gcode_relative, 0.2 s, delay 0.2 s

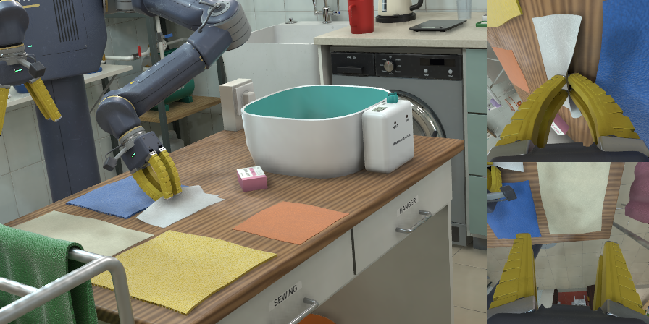R 592 -140 236, 0 0 -100, 37 -93 0, 110. L 619 150 21, 48 31 -82, -69 -44 -57, 1. Camera 2342 -215 634, -91 29 -30, 33 94 -10

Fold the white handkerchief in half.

T1 G91 G1 X0.0 Y0.0 Z0.0 A0.0 B0.0 C0.0 S110.2
T2 G91 G1 X0.0 Y0.0 Z0.0 A0.0 B0.0 C0.0 S30.7
